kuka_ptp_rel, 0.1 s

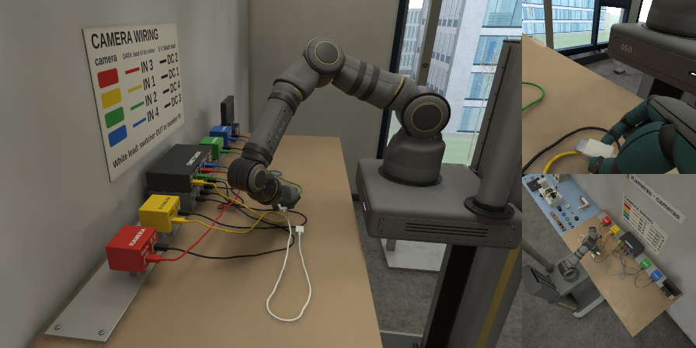R joints 2 61 42 94 132 -96 54, 373 75 55, 20 -54 -82, -94 -34 -1, 6, tips 13 29 104, 13 57 105, 5 38 52. Torso joints 591. Base. Camera 313 860 495, 13 -90 -41, -99 -14 1

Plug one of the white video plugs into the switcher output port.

PTP_REL {A1 0.30, A2 -0.35, A3 -0.05, A4 0.45, A5 -0.36, A6 0.12, A7 -0.48}
GRIP(0.0)
